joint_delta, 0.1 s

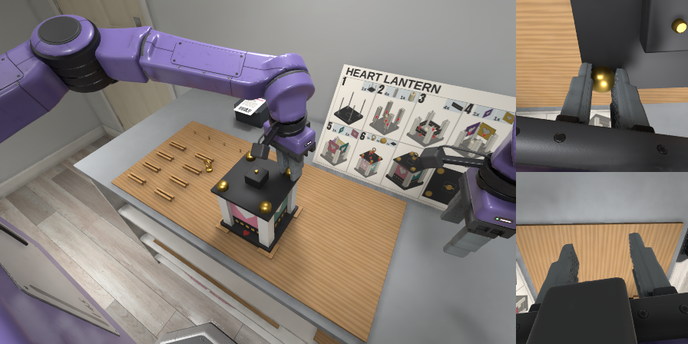R joints 119 66 57 91 70 100 -111, 524 -408 191, 0 0 -100, -98 -18 0, 56. L joints 103 -2 74 68 80 90 -154, 525 -97 176, 7 -5 -100, 26 97 -3, 23. Torso joints 781. Base. Camera 173 -265 580, 55 41 -73, 55 -83 -5

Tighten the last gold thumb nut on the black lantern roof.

L501499499500499500497477 B500500500
